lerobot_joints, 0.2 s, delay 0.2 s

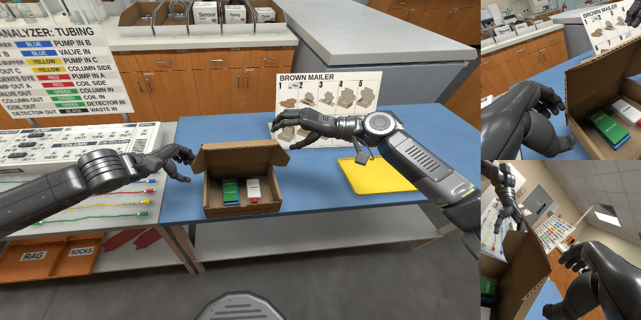R joints 46 53 -42 94 130 -45 -69, 514 -156 1018, 29 62 -73, 22 70 68, 71, tips 15 4 125, 21 89 125, 4 90 125, -12 90 121, -27 88 109. L joints 57 60 -66 124 45 -44 66, 456 125 955, 10 -47 -88, -96 19 -21, 41, tips 15 -19 125, 21 -75 125, 4 -75 125, -13 -76 121, -27 -77 110. Torso joints 306. Base. Head -3 46. Camera 87 -4 1396, 67 -3 -74, -5 -100 0
{"right_j1.pos": 46.3, "right_j2.pos": 53.3, "right_j3.pos": -42.1, "right_j4.pos": 94.2, "right_j5.pos": 130.2, "right_j6.pos": -45.2, "right_j7.pos": -69.2, "right_grip.pos": 74, "right_thumb_x.pos": 14.9, "right_thumb_y.pos": 3.9, "right_thumb_z.pos": 124.6, "right_index_x.pos": 20.7, "right_index_y.pos": 89.4, "right_index_z.pos": 125.5, "right_middle_x.pos": 4.2, "right_middle_y.pos": 89.8, "right_middle_z.pos": 125.0, "right_ring_x.pos": -12.4, "right_ring_y.pos": 89.8, "right_ring_z.pos": 121.3, "right_little_x.pos": -26.7, "right_little_y.pos": 87.9, "right_little_z.pos": 109.5, "left_j1.pos": 56.5, "left_j2.pos": 60.5, "left_j3.pos": -66.3, "left_j4.pos": 123.7, "left_j5.pos": 44.7, "left_j6.pos": -43.5, "left_j7.pos": 66.0, "left_grip.pos": 43, "left_thumb_x.pos": 15.2, "left_thumb_y.pos": -18.6, "left_thumb_z.pos": 124.5, "left_index_x.pos": 20.8, "left_index_y.pos": -74.6, "left_index_z.pos": 125.0, "left_middle_x.pos": 4.5, "left_middle_y.pos": -74.6, "left_middle_z.pos": 125.2, "left_ring_x.pos": -12.6, "left_ring_y.pos": -75.7, "left_ring_z.pos": 121.4, "left_little_x.pos": -27.0, "left_little_y.pos": -76.9, "left_little_z.pos": 109.6, "t1.pos": 306.3, "forward.pos": 0.0, "left.pos": 0.0, "turn_left.pos": 0.0, "pan.pos": -2.8, "tilt.pos": 45.9}

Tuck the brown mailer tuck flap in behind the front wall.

{"right_j1.pos": 46.9, "right_j2.pos": 54.2, "right_j3.pos": -44.6, "right_j4.pos": 99.9, "right_j5.pos": 125.9, "right_j6.pos": -39.3, "right_j7.pos": -62.8, "right_grip.pos": 74, "right_thumb_x.pos": 15.0, "right_thumb_y.pos": 3.7, "right_thumb_z.pos": 124.6, "right_index_x.pos": 20.7, "right_index_y.pos": 89.6, "right_index_z.pos": 125.5, "right_middle_x.pos": 4.2, "right_middle_y.pos": 90.0, "right_middle_z.pos": 125.0, "right_ring_x.pos": -12.4, "right_ring_y.pos": 90.4, "right_ring_z.pos": 121.3, "right_little_x.pos": -27.7, "right_little_y.pos": 91.4, "right_little_z.pos": 108.0, "left_j1.pos": 56.7, "left_j2.pos": 61.7, "left_j3.pos": -65.9, "left_j4.pos": 125.2, "left_j5.pos": 45.3, "left_j6.pos": -43.9, "left_j7.pos": 66.2, "left_grip.pos": 43, "left_thumb_x.pos": 15.3, "left_thumb_y.pos": -18.4, "left_thumb_z.pos": 124.5, "left_index_x.pos": 20.8, "left_index_y.pos": -74.6, "left_index_z.pos": 125.0, "left_middle_x.pos": 4.5, "left_middle_y.pos": -74.5, "left_middle_z.pos": 125.3, "left_ring_x.pos": -12.6, "left_ring_y.pos": -75.8, "left_ring_z.pos": 121.3, "left_little_x.pos": -26.9, "left_little_y.pos": -77.1, "left_little_z.pos": 109.6, "t1.pos": 306.3, "forward.pos": 0.0, "left.pos": 0.0, "turn_left.pos": 0.0, "pan.pos": -3.0, "tilt.pos": 45.8}
